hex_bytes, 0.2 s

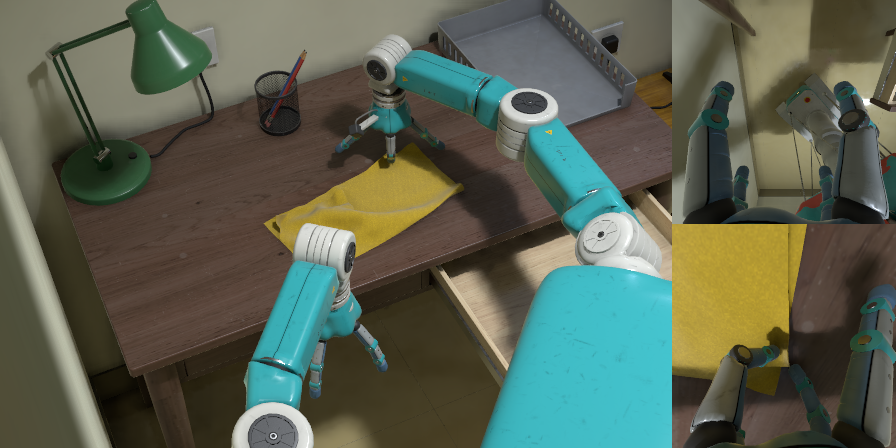R 23 1423 1557, 0 100 -1, 1 1 100, 19, tips 0 -16 123, 96 0 109, 0 17 123, -93 0 111. L -76 1292 991, 0 100 0, 37 0 93, 126, tips 0 73 123, 73 0 123, 0 -73 123, -73 0 123. Camera 2197, -4 72 69, 100 6 0

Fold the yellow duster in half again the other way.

7F77E0801800800800E868008208018008008008007D7802800800800800800800800800800000800800800800800800800800800800800800
